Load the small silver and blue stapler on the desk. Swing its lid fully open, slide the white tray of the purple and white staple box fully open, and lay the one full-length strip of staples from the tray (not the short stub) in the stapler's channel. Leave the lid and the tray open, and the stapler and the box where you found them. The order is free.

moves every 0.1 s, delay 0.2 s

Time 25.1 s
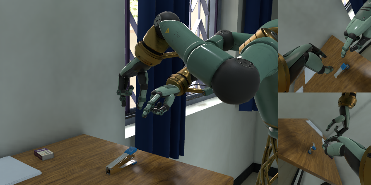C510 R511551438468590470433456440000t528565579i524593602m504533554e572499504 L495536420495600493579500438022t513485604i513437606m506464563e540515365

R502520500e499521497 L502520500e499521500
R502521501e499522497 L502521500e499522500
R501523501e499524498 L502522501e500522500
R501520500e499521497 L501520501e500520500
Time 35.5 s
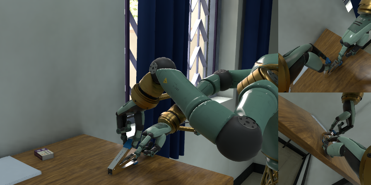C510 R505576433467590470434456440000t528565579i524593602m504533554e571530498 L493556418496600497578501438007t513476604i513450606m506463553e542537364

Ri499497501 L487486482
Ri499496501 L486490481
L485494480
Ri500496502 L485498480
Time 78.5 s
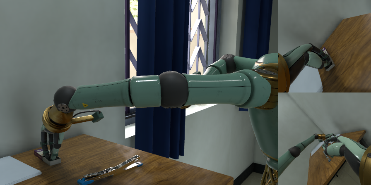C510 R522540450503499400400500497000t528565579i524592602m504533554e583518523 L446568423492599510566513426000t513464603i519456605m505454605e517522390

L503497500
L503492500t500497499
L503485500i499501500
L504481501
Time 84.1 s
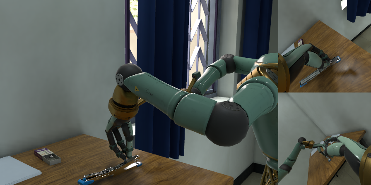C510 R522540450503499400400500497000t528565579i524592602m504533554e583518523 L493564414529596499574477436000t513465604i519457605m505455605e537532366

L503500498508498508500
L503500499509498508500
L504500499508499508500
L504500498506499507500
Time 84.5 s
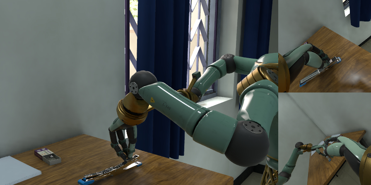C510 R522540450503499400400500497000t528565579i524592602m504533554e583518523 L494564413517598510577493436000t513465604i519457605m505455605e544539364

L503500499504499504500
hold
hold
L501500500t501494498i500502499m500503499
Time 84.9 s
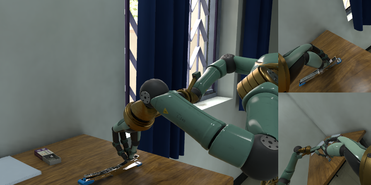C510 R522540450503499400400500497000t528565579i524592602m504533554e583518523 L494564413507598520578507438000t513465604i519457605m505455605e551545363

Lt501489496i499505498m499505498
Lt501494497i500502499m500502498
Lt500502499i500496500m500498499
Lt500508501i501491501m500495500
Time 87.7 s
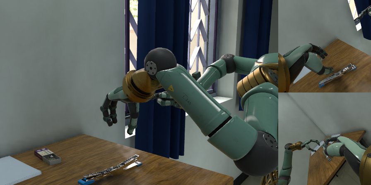C510 R522540450503499400400500497000t528565579i524592602m504533554e583518523 L490544406494595530578523442040t512487604i520434605m505435605e549543363

hold
hold
hold
hold
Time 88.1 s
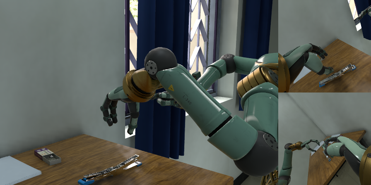C510 R522540450503499400400500497000t528565579i524592602m504533554e583518523 L491544406494595530578523442040t512487604i520434605m505435605e549543363

done
